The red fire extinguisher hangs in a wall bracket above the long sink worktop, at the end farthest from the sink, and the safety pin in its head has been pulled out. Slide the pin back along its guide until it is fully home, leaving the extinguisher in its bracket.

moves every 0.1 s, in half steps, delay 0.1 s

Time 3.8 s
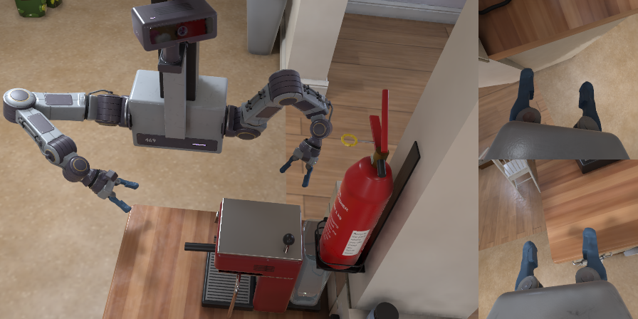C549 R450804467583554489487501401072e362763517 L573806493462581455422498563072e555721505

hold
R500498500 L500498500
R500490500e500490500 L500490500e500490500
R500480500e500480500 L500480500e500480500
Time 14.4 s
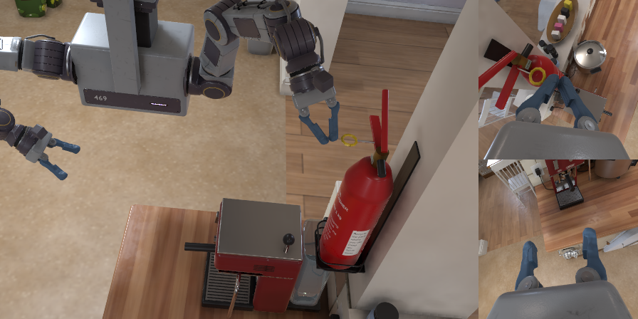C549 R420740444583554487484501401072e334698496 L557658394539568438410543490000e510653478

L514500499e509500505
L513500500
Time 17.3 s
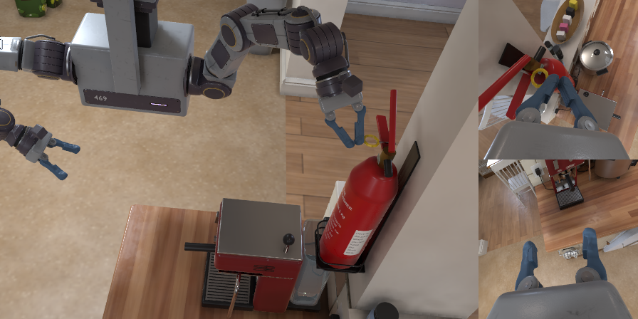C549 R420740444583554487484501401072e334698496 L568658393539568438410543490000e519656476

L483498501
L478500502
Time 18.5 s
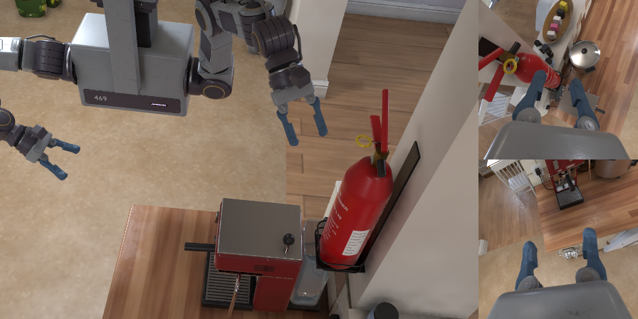C549 R420740444583554487484501401072e334698496 L543656394539567437410542489051e503651483

L478496502
hold
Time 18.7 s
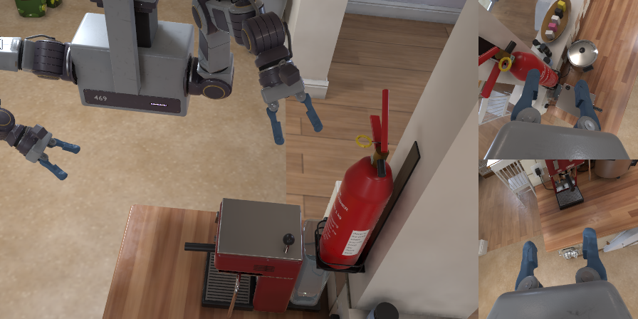C549 R420740444583554487484501401072e334698496 L541655395539568438410542490069e502651483

hold
hold
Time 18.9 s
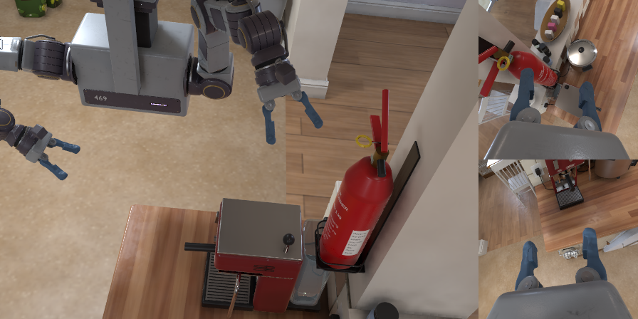C549 R420740444583554487484501401072e334698496 L541655395539568438410542490072e502651483

hold
hold
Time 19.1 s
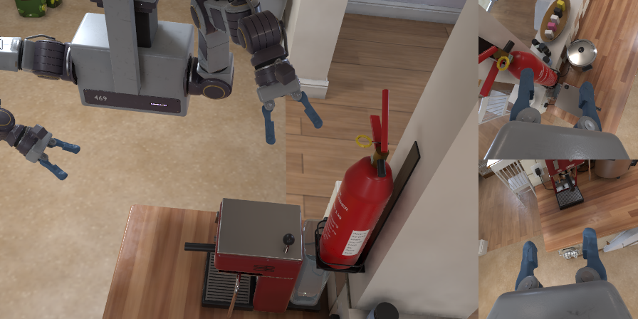C549 R420740444583554487484501401072e334698496 L541655395539568438410542490072e502651483

hold
hold
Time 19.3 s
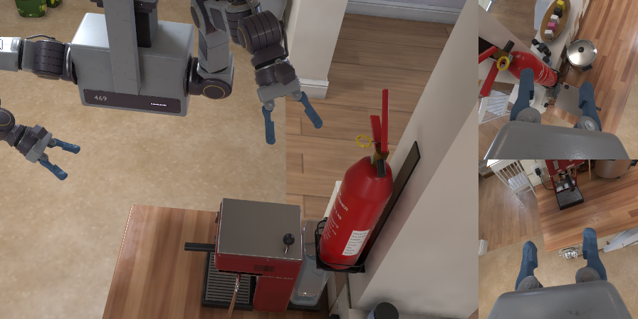C549 R420740444583554487484501401072e334698496 L541655395539568438410542490072e502651483

hold
hold
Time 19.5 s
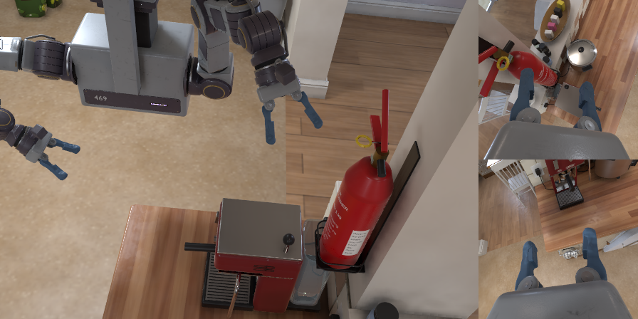C549 R420740444583554487484501401072e334698496 L541655395539568438410542490072e502651483

hold
hold
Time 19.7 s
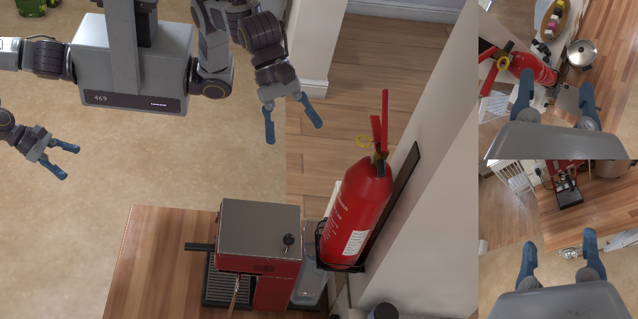C549 R420740444583554487484501401072e334698496 L541655395539568438410542490072e502651483

done
